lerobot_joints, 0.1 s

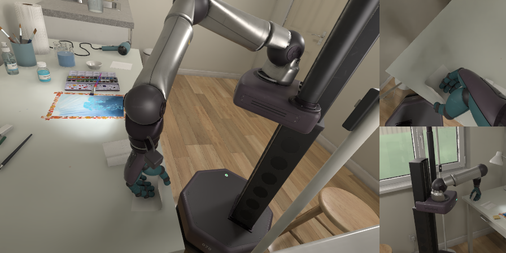R joints -39 79 59 77 113 -63 -121, 183 498 26, -45 -45 -77, 50 58 -64, 32, tips 15 22 124, 21 70 125, 4 67 124, -12 72 122, -28 75 109. Torso joints 674. Camera 22 784 457, 30 -77 -57, -86 -48 19
{"j1.pos": -38.9, "j2.pos": 79.1, "j3.pos": 59.2, "j4.pos": 77.1, "j5.pos": 112.8, "j6.pos": -62.9, "j7.pos": -120.8, "grip.pos": 33, "thumb_x.pos": 15.2, "thumb_y.pos": 21.6, "thumb_z.pos": 124.2, "index_x.pos": 20.7, "index_y.pos": 70.5, "index_z.pos": 124.8, "middle_x.pos": 4.2, "middle_y.pos": 66.9, "middle_z.pos": 123.6, "ring_x.pos": -12.2, "ring_y.pos": 72.3, "ring_z.pos": 121.5, "little_x.pos": -27.9, "little_y.pos": 74.7, "little_z.pos": 109.2, "t1.pos": 674.2}

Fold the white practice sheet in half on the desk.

{"j1.pos": -38.2, "j2.pos": 77.1, "j3.pos": 58.1, "j4.pos": 81.9, "j5.pos": 109.5, "j6.pos": -58.9, "j7.pos": -116.8, "grip.pos": 52, "thumb_x.pos": 15.2, "thumb_y.pos": 16.7, "thumb_z.pos": 124.1, "index_x.pos": 21.2, "index_y.pos": 80.4, "index_z.pos": 124.8, "middle_x.pos": 4.2, "middle_y.pos": 84.8, "middle_z.pos": 125.6, "ring_x.pos": -12.1, "ring_y.pos": 77.3, "ring_z.pos": 121.5, "little_x.pos": -27.9, "little_y.pos": 79.3, "little_z.pos": 109.2, "t1.pos": 673.8}
